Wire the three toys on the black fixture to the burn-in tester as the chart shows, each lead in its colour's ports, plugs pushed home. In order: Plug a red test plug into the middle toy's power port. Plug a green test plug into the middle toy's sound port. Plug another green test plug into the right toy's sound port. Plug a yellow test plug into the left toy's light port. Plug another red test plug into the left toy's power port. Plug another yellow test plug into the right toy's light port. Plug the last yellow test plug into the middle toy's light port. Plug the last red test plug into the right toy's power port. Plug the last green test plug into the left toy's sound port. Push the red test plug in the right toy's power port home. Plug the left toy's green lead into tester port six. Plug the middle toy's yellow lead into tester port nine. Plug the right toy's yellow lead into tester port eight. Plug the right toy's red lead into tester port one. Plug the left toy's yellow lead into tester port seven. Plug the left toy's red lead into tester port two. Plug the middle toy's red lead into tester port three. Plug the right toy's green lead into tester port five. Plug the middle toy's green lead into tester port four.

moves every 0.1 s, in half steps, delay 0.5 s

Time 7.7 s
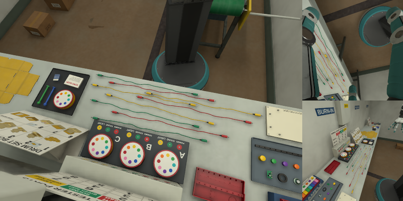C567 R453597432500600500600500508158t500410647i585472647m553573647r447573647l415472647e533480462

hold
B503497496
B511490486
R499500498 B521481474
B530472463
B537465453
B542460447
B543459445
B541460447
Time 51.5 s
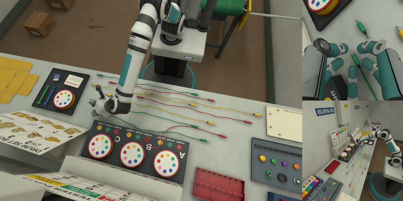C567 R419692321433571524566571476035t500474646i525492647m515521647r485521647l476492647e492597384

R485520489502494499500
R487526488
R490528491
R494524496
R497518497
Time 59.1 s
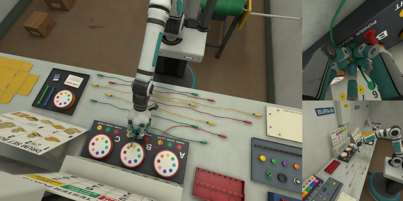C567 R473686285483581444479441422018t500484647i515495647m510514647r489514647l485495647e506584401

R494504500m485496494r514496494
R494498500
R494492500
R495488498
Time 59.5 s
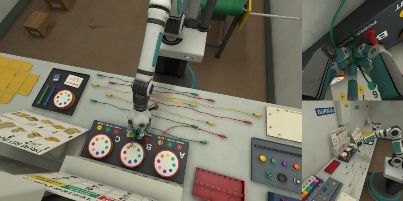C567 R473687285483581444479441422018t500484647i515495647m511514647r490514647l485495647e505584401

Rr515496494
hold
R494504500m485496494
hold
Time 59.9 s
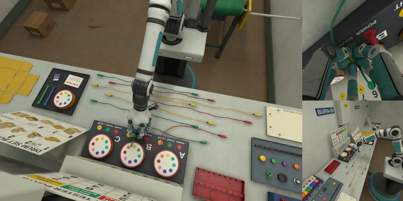C567 R473686285483581444479442421017t500484647i515495647m510514647r490514647l485495647e506584401

Rm485496493r515496493
hold
Rm484497493
R495506498r516497493
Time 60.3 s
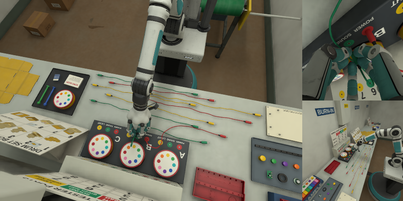C567 R474684285483581444479442421017t500484647i515495647m510513647r490513647l485495647e506583402

R497510497
R497512499
R496514500
R494512500
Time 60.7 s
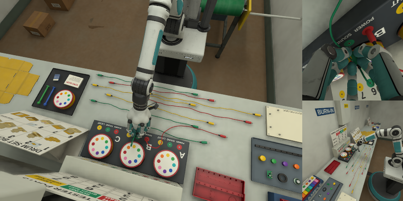C567 R473684285483581444479442421016t500484647i515495647m510513647r490513647l485495647e506583402

R493512499
R493512499m484498493r517498493
R493510499
R494508500
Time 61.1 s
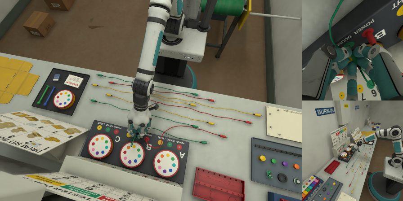C567 R474685285483581444479442421016t500484647i515495647m510513647r490513647l485495647e506583402

R494508500
Rr517498493
Rm483498493
hold
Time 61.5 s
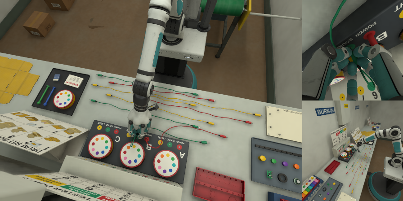C567 R474687285483581444479442422016t500484647i515495647m510513647r490513647l485495647e506584401

R494508502
R493510505502500499500
R496512506506500498500
R496514506509500496500r518498493
R496514502515500494500m482497493
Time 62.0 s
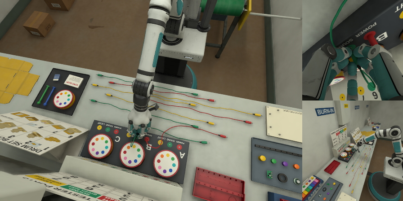C567 R474687285483581444479441422017t500484647i515495647m510513646r490513647l485495647e506584401

R495510498521500494500
R495512498523500493500m482496493r518497492
R495512498519500494500
R496514500513500495500r518496492
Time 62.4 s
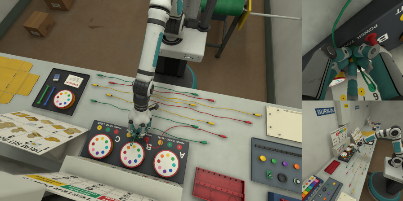C567 R474688286483582446479443421017t500484647i515495647m510514647r490514647l485495647e506584401

Rm481495492
Rr518495492
hold
hold
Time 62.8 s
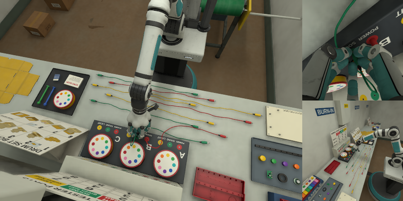C567 R474688286487589456477454414018t500484647i515495647m511514647r490514647l485495647e504585398

Rm481495491r518495491
Rm481494491
R496512500t500496500i503499500m483497492r516497492l497499500
R494506496508500499500t500493500i507498500m485501492r514501492l493498500
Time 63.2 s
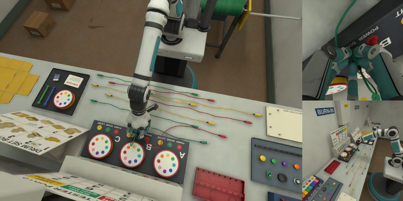C567 R474688286488590459476457413018t500484647i515495647m511514647r490514647l485495647e504586396

R495504493510502498500t500491500i509497500m488504493r511504493l491497500
R494502490511504495500t500493500m488505493r511505493
R492498486513504495500m489506494r510506495
R489494479513502495500m489507496r510506497
R488492477511502495500m490508498r509508499
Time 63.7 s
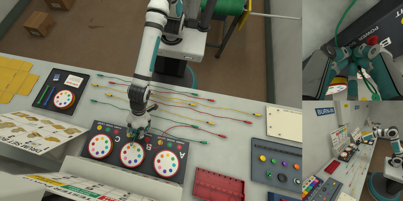C567 R474688286488591459476458413019t500482647i517495647m511514647r490514647l484495647e504586396

R488490475507504497500m490509500r508510500
R489494479m491509501r508511502
R497504493m505501504r495501504
R499502498502500499500m508498503r493498503
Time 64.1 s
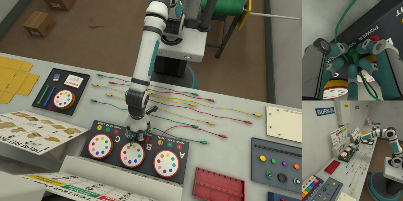C567 R474688285490594469473467409027t500474647i524492647m511515642r489515642l476492647e503589393

Rr493497502
Rm505497501r495498501
hold
hold
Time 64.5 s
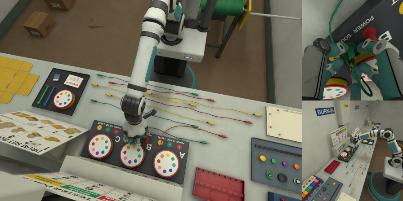C567 R472687282492596473471472409035t500474647i525492647m506525644r493524644l475492647e501592388

hold
R498502496
hold
R497504497
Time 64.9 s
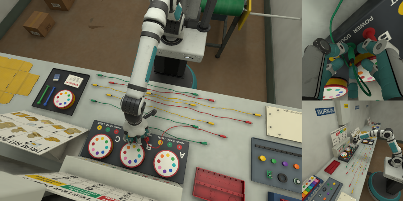C567 R472687282492596474471473408036t500474647i525492647m514522646r486521646l475492647e501592388

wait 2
Rt500502500i498501500m499498500r501498500l502501500
Rt500505500i495502500m497496500r503496500l505502500
Rt500505500m497496500
Rt500505500i495502500m497495500r503496500l505502500
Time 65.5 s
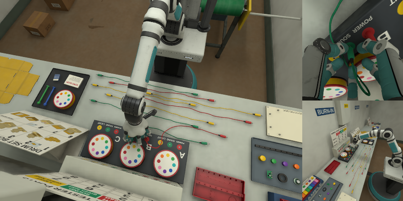C567 R473686281492596474471473408036t500474647i525492647m515521647r485521647l475492647e501592387

Rt500505500i494502500m497495500r503496500l506501500
Rt500505500i494502500m497495500r503496500l506501500
Rt500505500i494502500m497495500r503495500l506502500
Rt500505500i494502500m496495500r503495500l506502500
Rt500506500i494502500m496495500r503495500l506502500
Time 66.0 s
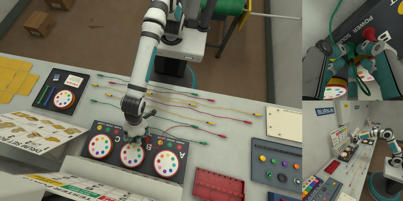C567 R472686281492596474471473408029t500478647i521493647m513518647r487518647l479493647e501592387

Rt500500499m496495499r504495499l506502499
Rt500499499i499500498m496495499r504495499l502501499
R497510497i499500498m499499499r504495499
R497516499t500509496i487504493m493491493r506492494l512504493
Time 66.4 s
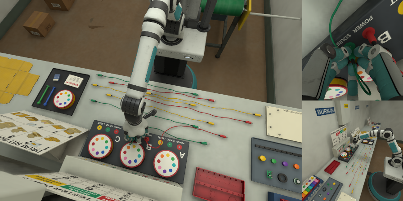C567 R472686282492596474471473408017t500483647i515495647m510513647r490514647l485495647e501592387

R498520501t500520489i472509481m485479481r514481482l527509481
R499522503t500528481i461512467m478469467r520471468l538513466
R498524501t500528479i460512463m478467463r522468464l540512462
R497526499t500527480i461511464m479466464r521468465
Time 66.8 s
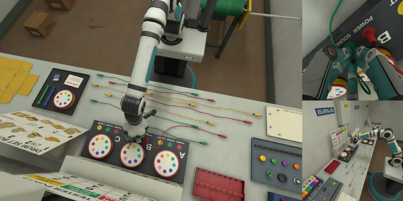C567 R472686282492596474471473408010t500485647i513496649m507510648r493510647l488496648e501592387

Ri461511465l539511464
hold
hold
Rt500519488i470508478m484474477r516475478l530509477
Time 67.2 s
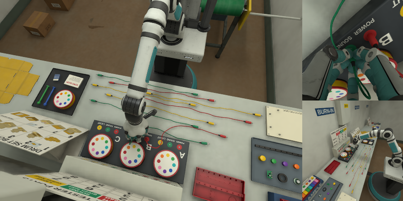C567 R473688282492596474471472408005t500488646i511498647m505509646r495509646l489497647e501592387

R497514499t500506497i490503495m495491495r505492495l510503495
R497512497t500499500i500501500m501500500r500501500l500499500
R497510497i500500499
R497506497t500499499i500500499m500500499r500500499l500500499
R497502497i500500499m500500499r500500499l500500499
R497494499t500497499i502499499m501502499r498502499l498499499
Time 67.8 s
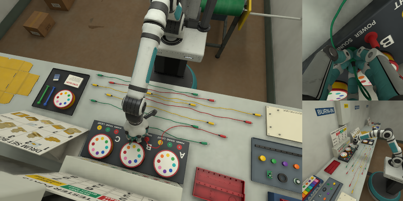C567 R473689282492596473471472408005t500488645i511498646m504509646r495509646l490497647e501592387

R498488501t500492500i508497499m506507499r494507499l491497499
R500484504t500488501i512494499m509510499r491510500l487496499
R502486510t500489501m508509500l489496500
R503492518t500495501i506497501
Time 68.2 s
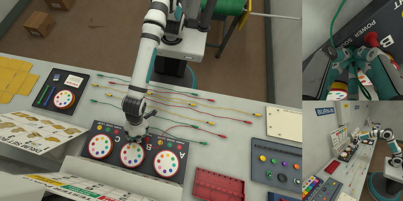C567 R473689282492596474471473408009t500486646i513498647m506511647r494511647l488497648e501592387

R505498524m502502501l498499501
R507498527
R508498529
R508496531
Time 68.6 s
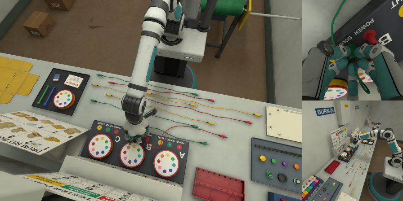C567 R473687282492596474471473408019t500481645i517496646m508514646r491514645l484495646e502591388

R506490532503498501500
R502480538506492504500
R492474544511484506500
R466476544519476510500
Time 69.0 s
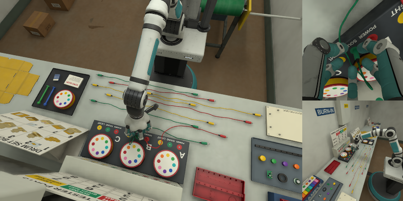C567 R475684288492596474471472408036t500474646i525492647m515521646r485521646l475492647e503588393

R441482541524468512500
R429486538527464513500
R427488538528464515500
R428492536528464515500
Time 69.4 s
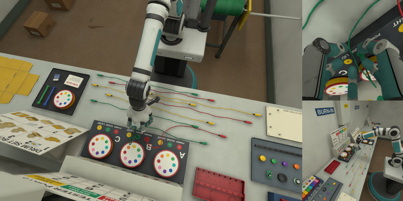C567 R476681296491596475474473407036t500474646i525492647m515521647r484521646l475492647e505584400

R428496531528462515500
R430498529528462515500
R428500529528464517500
R430502530528464517500
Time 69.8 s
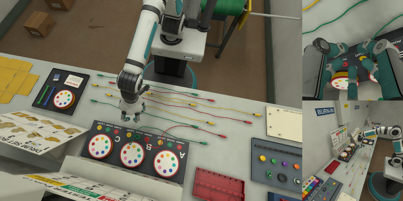C567 R466676306487598488498487401036t500474646i525492647m515521647r484521646l475492647e504583403

R430504530528464515500
R433506532526462515500
R436510533526462515500
R436512533528464517500
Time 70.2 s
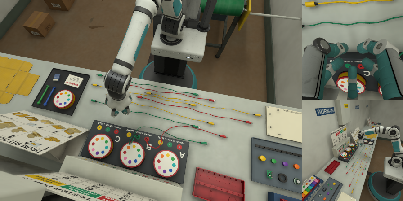C567 R452674314479598501523506403036t500474646i525492647m515521647r484521646l475492647e500585400

R436514533528464517500
R437520530528462515500
R437524530526462515500
R440532529526462515500
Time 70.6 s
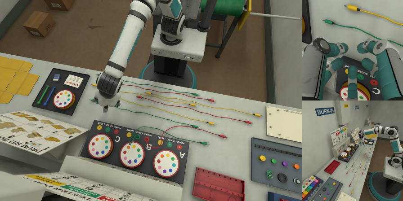C567 R435674322464592513550531419036t500474646i525492647m515521647r484521646l475492647e497587399

R446540526526464515500
R460552518522468513500
R478562509517476510500
R490556502512484508500
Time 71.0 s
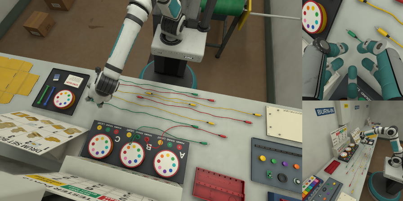C567 R421676330449584519565552444036t500474646i525492647m515521647r484521646l475492647e495587399

R495540498506490504500
R497522499
hold
R499504498500500500500
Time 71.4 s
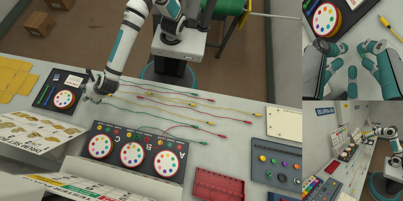C567 R410682336436575518569566471036t500474646i525492647m515521647r484521646l475492647e492588398

hold
R496506495
R491512493500504500500
R485520491500508500500
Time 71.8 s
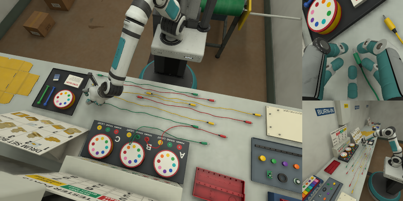C567 R408692337431571517569571484036t500474646i525492647m515521647r484521646l475492647e491590395

R485528491500508500500
R491532493
R494526496
R497518497
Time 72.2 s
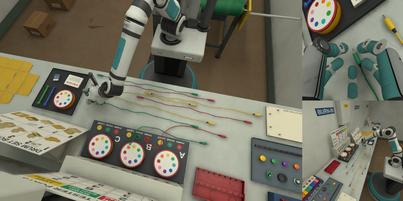C567 R408692337431570516569571484036t500474646i525492647m515521647r484521646l475492647e491591395

R498512496
hold
Rr500501501
Rm501502501r500502501
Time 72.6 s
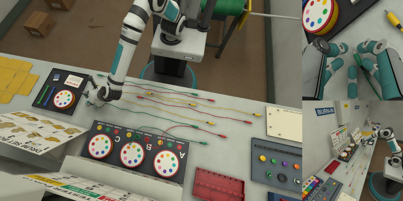C567 R406697336432570520568571480036t500474646i525492647m515521647r484521646l475492647e488594391

Rt500501500i498501500m499500501r501501501l502501500
R497510499t500505500i495502500m497498501r503498501l505502500
R497512499t500508500m497497500l505502500
R497514499t500505500i495501500m497497500r503498501l506501500
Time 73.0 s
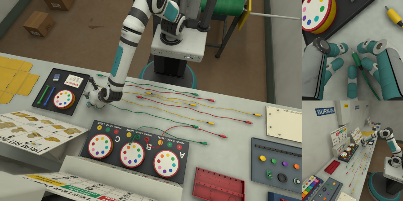C567 R406699335432570519567571480034t500474646i525492647m515519646r485520646l475492647e487595390

R497516499t500505500i495501500m497497501r503498501l506501500
Rt500501500i499500499m499502500r501502500l502500499
R496508500t500504498i494502497m496499498r504499498l506502497
R496500500t500508497i490503495m493495496r507495496l510504495
R497488499t500510495i487504493m491492494r509492494l513505493
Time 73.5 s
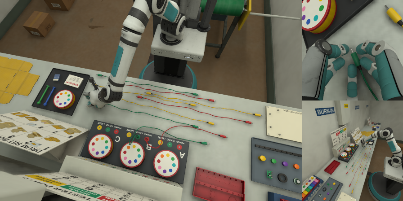C567 R406699335432570519568571480026t500478647i522493647m513516646r487516646l479494647e487595390

R497474499l510503494
R499468498i493503497m491494495r509493495l507502496
R498478496
R496488495
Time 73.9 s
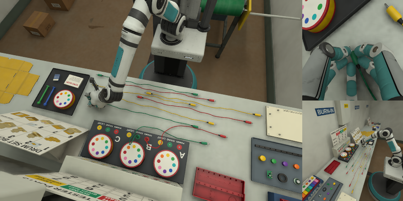C567 R406700335432570519568571480018t500482646i518494646m512512645r488512645l484494646e487595389

Ri495502497m491494495
hold
hold
R499476498496504495500t500505498i493502496m490492494r510492494l507502496
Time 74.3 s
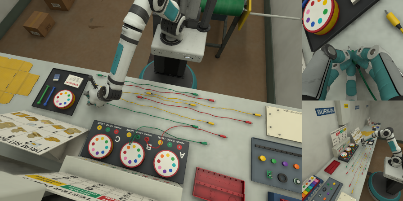C567 R406695336432570519568571480011t500489643i509497642m511509644r489510644l491497642e489593392

R501450497489510489500i493502495m490492493r510492493
R507440497480518482500
R517448495471524475500t500495503i507498504m499505502r501505502l493498504
R527462491467528472500m499506503r502506503
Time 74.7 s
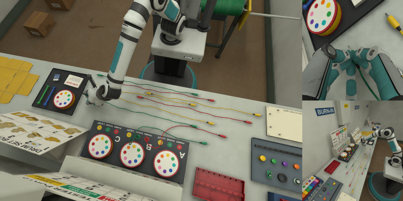C567 R406693335432570519568571480011t500489643i509497643m511509644r489509645l492497642e489593392

R532476489466528470500m498506503
R537486489466528470500m497504501r504504501
R539490491466528470500m496502500
R537492489466530470500r504500499
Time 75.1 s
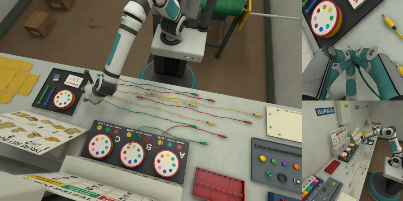C567 R408684335438577518571564469010t500489644i509497642m511508644r489509645l492497642e491589397

R535494486466530470500m495500499
R532496478467528472500m495499498r505498498
R532498472467528472500m494498498
R529500465466528470500m494498497r505497497
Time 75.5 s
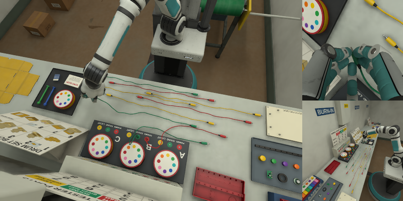C567 R414678334456590509572541444019t500484646i515495646m512514648r488515648l486495646e493586404

R522502454466528470500m494498497
R516504439467526472500m494498497r506497497
R513506426468526474500m494498497r506497497
R507510417468526474500r507497497
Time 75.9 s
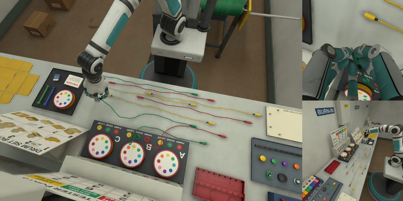C567 R425675330479597490561505421021t500484647i515495646m512516648r489516648l485495646e494583409

R501516413471524475500m493498498
R498524421475520480500
R498534432481516484500r508498497
R496536452487510490500
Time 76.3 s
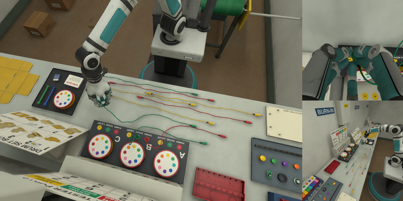C567 R431675322493595471543477413019t500484647i515495646m511514647r488514647l485495646e493583410

R494532470491504495500
R494520485m492499497r509498497
hold
hold
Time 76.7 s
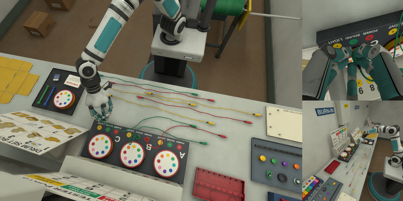C567 R433677302503586449518449416018t500484647i515495646m511513647r489513647l485495646e488587403

hold
Rr510498497
R499510498499500498500m491499497
R500518500494500496500
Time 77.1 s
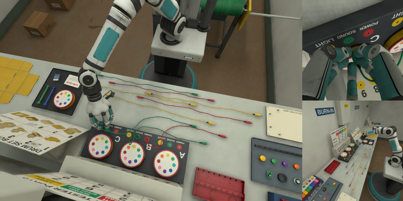C567 R433682295505582443511443419017t500484647i515495646m511513647r489513647l485495646e485591399

R500520500492500497500r510498496
R497518499r511498496
R497514497
R497514499m490499496
